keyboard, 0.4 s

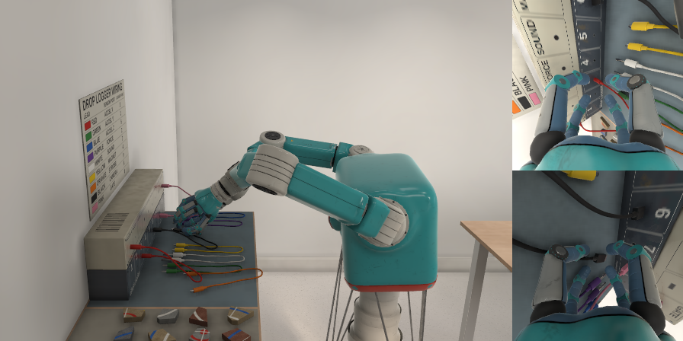R -219 627 1412, -75 66 1, -46 -53 71, 36, tips 0 -24 123, 25 0 123, 0 25 123, -24 0 123. L -198 534 1239, -77 64 -2, 44 54 72, 35, tips 0 24 123, 24 0 123, 0 -25 123, -24 0 123. Base. Camera 650, 0 29 96, 100 -2 0

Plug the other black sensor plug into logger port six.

R> a4 r2 s2 e13 z5 thumb 0 -1 0 ring -1 0 1
